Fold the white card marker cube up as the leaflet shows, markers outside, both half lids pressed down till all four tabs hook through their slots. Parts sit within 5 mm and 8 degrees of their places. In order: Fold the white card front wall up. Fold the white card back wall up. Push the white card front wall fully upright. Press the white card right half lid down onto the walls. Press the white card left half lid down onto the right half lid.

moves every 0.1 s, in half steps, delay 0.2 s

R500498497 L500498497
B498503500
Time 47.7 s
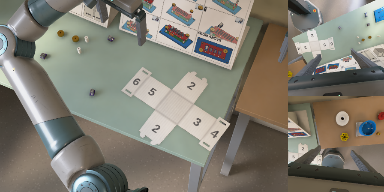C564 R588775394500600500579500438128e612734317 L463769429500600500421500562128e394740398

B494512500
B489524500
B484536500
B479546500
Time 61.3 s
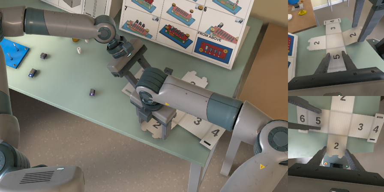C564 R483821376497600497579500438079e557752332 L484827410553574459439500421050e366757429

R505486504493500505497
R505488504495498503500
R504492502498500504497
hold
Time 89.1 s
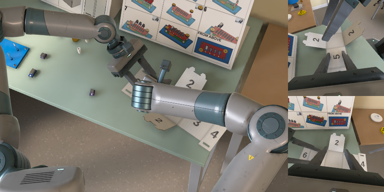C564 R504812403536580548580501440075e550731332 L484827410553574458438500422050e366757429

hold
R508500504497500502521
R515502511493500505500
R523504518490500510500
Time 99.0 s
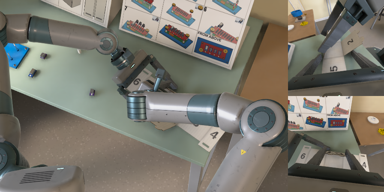C564 R505815403542574553578501438080e547730334 L491827400562562451438500422122e368764430

L512498499
L513498498500500500497
L515500497
L515500494502500499497
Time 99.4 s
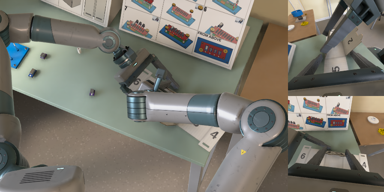C564 R505815403542574553578500438080e547730334 L493827401562562451438500422116e370764430

L514498492
L514498488500500500497
L514498488
L512500489500498500497
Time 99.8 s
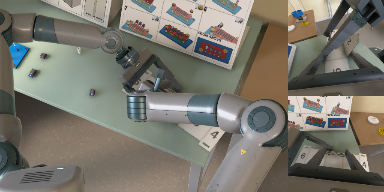C564 R505815403542574553578500438080e547730334 L495827400562562451438500422111e372764431

L509498491
L506498491500500500497
hold
L504498495500500500497
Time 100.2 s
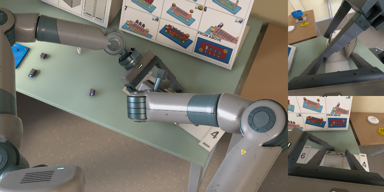C564 R505815403542574553578500438080e547730334 L497827399562562451438500421105e373764431

hold
L500498497502500499497
hold
L500498497501500502497
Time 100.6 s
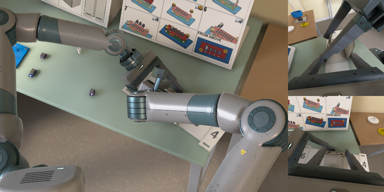C564 R505815403542574553578500438080e547730334 L497827398562561451438500422099e374764431

hold
hold
hold
L500498497500500500497
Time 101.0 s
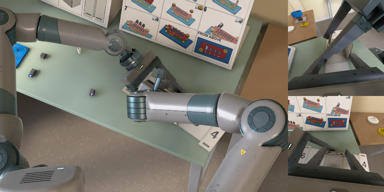C564 R505815403542574553578500438080e547730334 L497827398562562451438500422096e374764431

L500500497
L500500497500500500497
hold
L500500497500500500497
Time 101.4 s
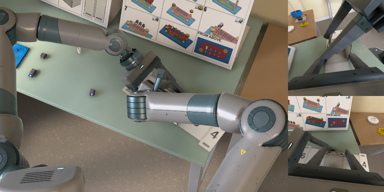C564 R505815403542574553578500438080e547730334 L497827398562562451438500422091e374764431

hold
hold
hold
hold
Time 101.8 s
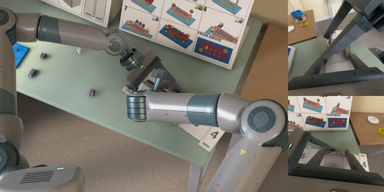C564 R505815403542574553578500438080e547730334 L497827398562562451438500422091e374764431

hold
hold
hold
R499498498500500500514
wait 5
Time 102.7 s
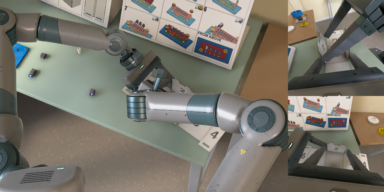C564 R505815403542574553578500438094e547730334 L498827398562562451438500422091e374764431

R499492496
R498480494
R497466492
R497458492
R499452491500502503500
R499450488499504506500
